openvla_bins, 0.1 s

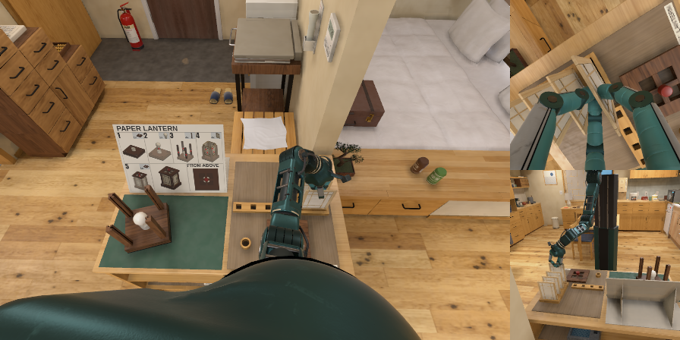R 232 73 879, 27 60 75, -85 51 -10, 1, tips 0 -7 152, 11 6 152, -6 3 152. Base. Camera 946, 0 -56 -83

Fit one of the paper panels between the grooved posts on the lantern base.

119 125 126 126 131 134 0 128 128 128 128 128 128 128 128 128 128 128 128
